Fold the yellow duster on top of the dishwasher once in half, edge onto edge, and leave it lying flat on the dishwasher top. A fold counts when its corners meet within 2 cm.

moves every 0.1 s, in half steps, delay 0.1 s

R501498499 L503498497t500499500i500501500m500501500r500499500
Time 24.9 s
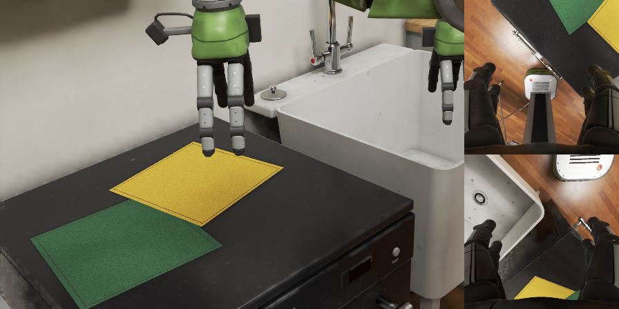C527 R587611511500600500489500401126t518426647i518574647m482574647r482426647e646572466 L492579436500600500511500599126t518574647i518426647m482426647r482574647e560533404

R487494499500502500500t500506500i500494500m500494500r500506500 L506498500500490500500t500494500i500506500m500506500r500494500
R462486501499508501500t500512500i500489500m500489500r500511500e473486521 L507496504500474500500t500488500i500512500m500512500r500488500e499502501
R432478503500512503500i500489500m500489500r500511500 L508494509500456500500t500488500i500512500m500512500r500488500e500500506
R408472504500516503500t500509499i500489499m500489499r500511499 L508494511500442500500t500491500i500511500m500511500r500489500
R397468504499518504500t500506500i500489500m500489500r500511500 L510496513500434500500t500494500i500511500m500511500r500489500
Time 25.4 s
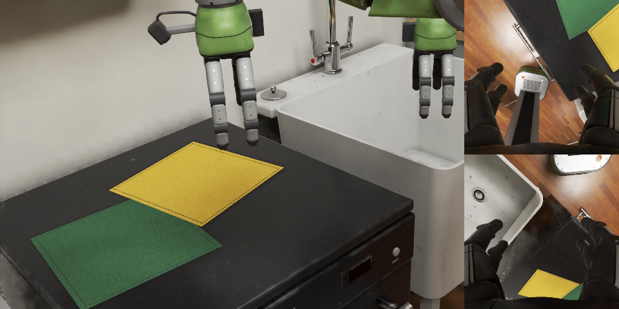C527 R576608511499600500483500402109t518438647i518563647m482563647r482437647e640570470 L493578437500600500486500599107t518562647i518438647m482438647r482562647e560534405

R394464504497520506500t500505500i500489500m500489500r500511500 L511494514500432500500t500495500i500511500m500511500r500489500
R394464504499520504500t500506500i500488500m500488500r500512500 L513492513500432500500t500495500i500511500m500511500r500489500
R394464504500518506500t500507500i500489500m500489500r500511500 L513492513500430500500t500494500i500511500m500511500r500489500
R395464502500518506500t500508500i500489500m500489500r500511500 L513492513500430500500t500492500i500511500m500511500r500489500
R395464502499520507500t500508500i500488500m500488500r500512500 L513492513500432500500t500492500i500511500m500511500r500489500
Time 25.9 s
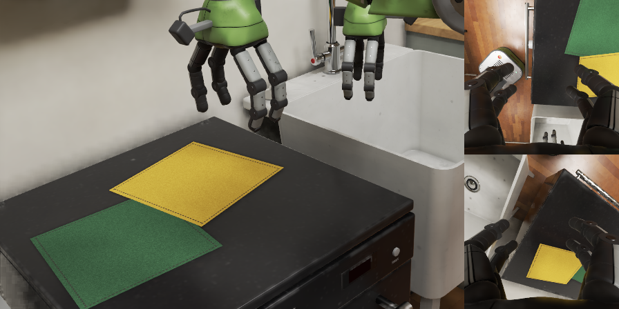C527 R546600514497600499465497406083t518447647i518546647m482546647r482454647e616565482 L495577442500600500428500569083t518553647i518454647m482454647r482546647e561535407

R395464502499520507500t500508500i500488500m500488500r500512500 L513492513501432499500t500491500i500512500m500512500r500488500
R394464504501518507500t500509500i500488500m500488500r500512500 L513492513501432499500t500491500i500512500m500512500r500488500
R394464504501518507500t500509500i500489500m500489500r500511500 L514492511500432500500t500491500i500512500m500512500r500488500
R395462502500520506500t500510500i500495500m500495500r500505500e422428515 L514494511500432500500t500490500i500505500m500505500r500495500e501502504
R395462502500520506500t500512500i500495500m500495500r500505500e424420514 L514492511500430500500t500488500i500505500m500505500r500495500e497498511
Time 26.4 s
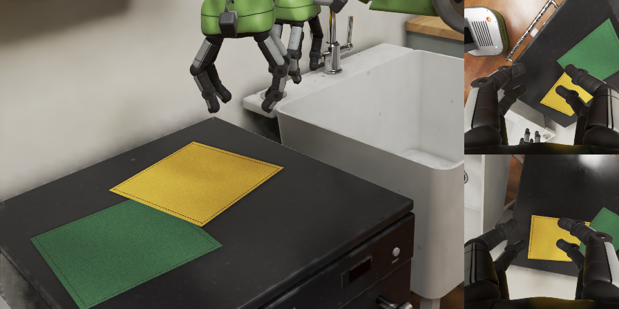C527 R516591516494600499449496414053t518461647i518530647m482530647r482470647e591557489 L497576446499600500401499510052t518539647i518471647m482471647r482529647e562535409

R395464502500520508500t500512500e419432512 L514490511499432499500t500488500e499494507
R407468502500516508500t500504499i500491498m500491498r500509498e428440512 L513494510499440499500t500493498i500514496m500514496r500486496e499490507
R428472501501512507500t500512496i500479493m500479493r500521493e445448507 L511494509501452499500t500498500i500501500m500501500r500499500e501490504
R458482500503508506500t500503499i500497499m500497499r500503499 L508494503500470500500t500499500
R486490500t500501501i500506502m500506502r500494502 L508496497500488500500
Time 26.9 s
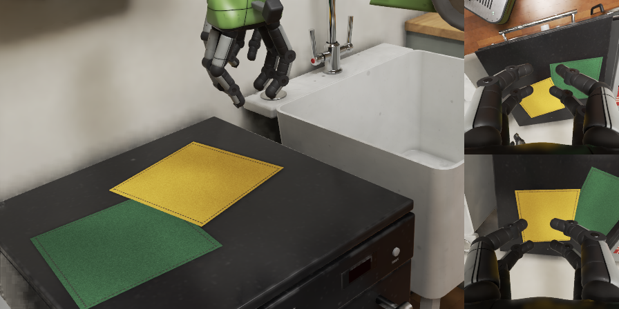C527 R491583517491600500437494423024t518476645i518516644m482516644r482484644e571537493 L499575450500600500410500457033t518527646i518478646m482478646r482522646e563535412

L507496496
R504498499500502503500i500507502m500507502 Li500499500m500499500r500501500
hold
Rr500499500
hold
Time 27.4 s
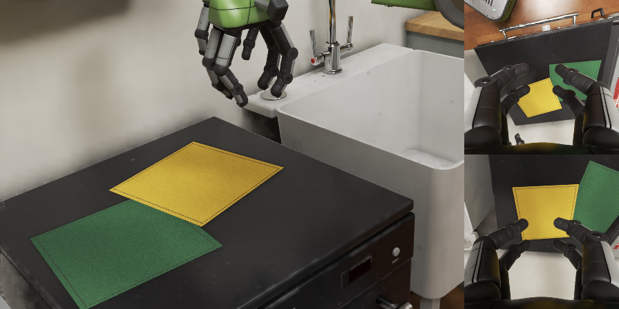C527 R490583517489599500436493424036t518474647i518525647m482525647r482475647e570536493 L500574450500600500411500455036t518526647i518474647m482474647r482526647e563535412

hold
R506496497
R507494496 L509494494
R507496496 L510494493
hold
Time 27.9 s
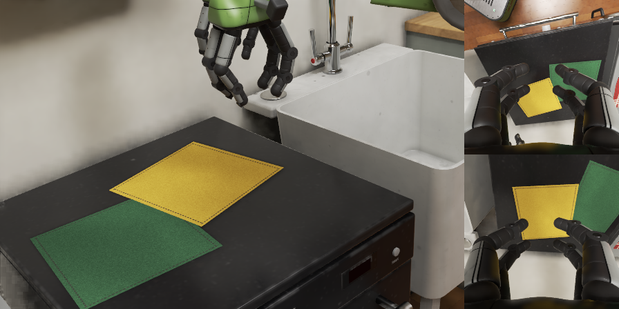C527 R490582517489599500436493424036t518474647i518526647m482526647r482474647e570536493 L500574450500600500411500455036t518526647i518474647m482474647r482526647e563535412

L506498494
hold
hold
R504500496 L504500496
R506506497e499504501 L504506496e497510500
R506516497e497514500 L506516494e497520500
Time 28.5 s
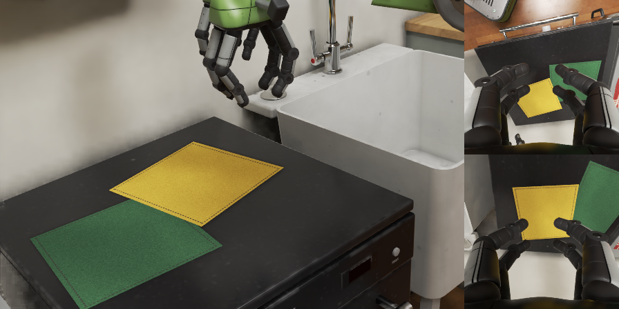C527 R491583517489599500436493424036t518474647i518526647m482526647r482474647e570536493 L500574450500600500411500455036t518526647i518474647m482474647r482526647e564536412

R503526497e497526500 L504528496e497528500
R503534497e494534500 L503536497e497534500
R503544497e496544501 L504546496e497546500
R503550497e496548501 L504550496e497550500
R503554497e497548500 L504552496e499548499
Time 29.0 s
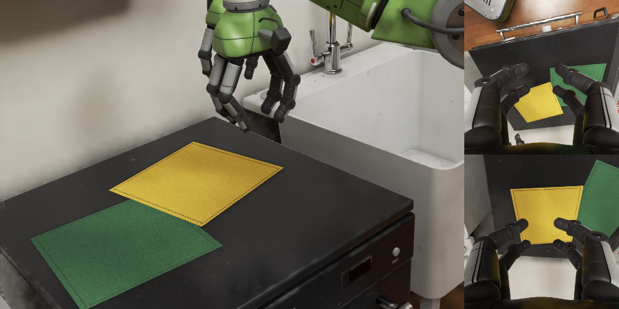C527 R491593517489599500436493424036t518474647i518526647m482526647r482474647e570545493 L500585450500600500411500455036t518526647i518474647m482474647r482526647e564545412

R506552497e497546500 L506550497e499544499
R504542499e497540500 L506544497e499540499
R504536499e496536501 L504536496e497538500
R503536497e496536501 L504536496e497538500
R503540497e497538500 L504540496e497538500
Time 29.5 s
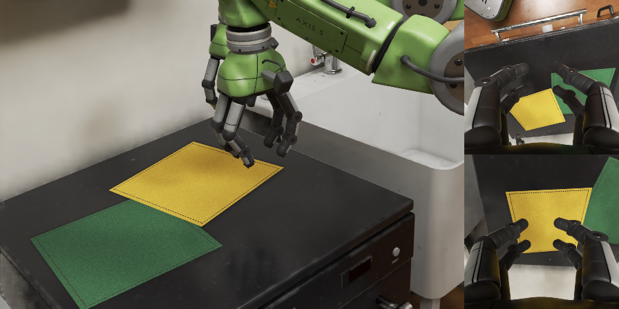C527 R491607517489599500436493424036t518474647i518526647m482526647r482474647e570558493 L500598450500600500411500455036t518526647i518474647m482474647r482526647e564558412

R503540497e497538500 L504542496e499540499
R503540497e497538500 L504540496e499540499
R506538497e497538500 L504536496e497538500
R506540497e497540500 L506540497e497540500
R503540497e496540501 L506540497e497540500
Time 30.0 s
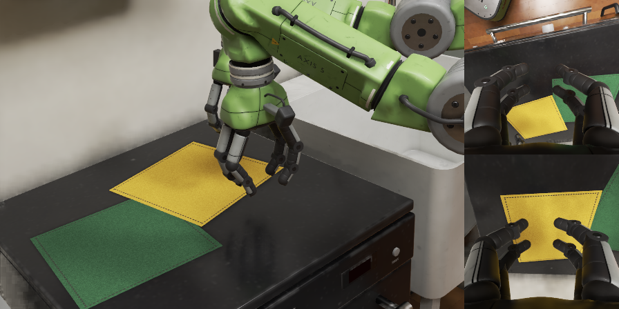C527 R491618517489599500436493424036t518474647i518526647m482526647r482474647e570570493 L500610450500600500411500455036t518526647i518474647m482474647r482526647e564570412

R501540499e496538501 L504540496e499540499
R503540497e497538500 L504540496e499538499
R506536497e497536500 L504536496e499536499
R503534497e497534500 L504536496e497536500
R503538497e496536501 L504538496e497538500
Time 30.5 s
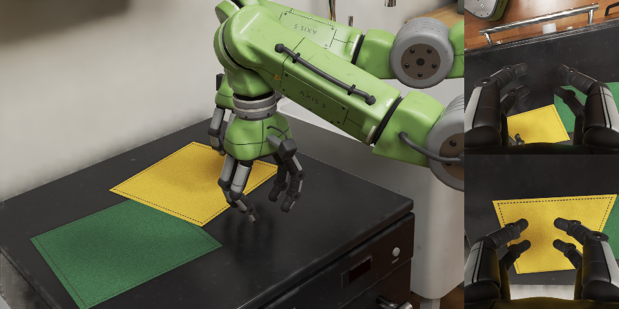C527 R491630517489599500436493424036t518474647i518526647m482526647r482474647e570582493 L500621450500600500411500455036t518526647i518474647m482474647r482526647e564582412

R503536497e496538501 L504536496e497538500
R504530499e496534501 L504528496e496534501
R504518499e496522501 L504518496e497522500
R503508497e496510501 L506508497e497508500
Re496502501 L506500497
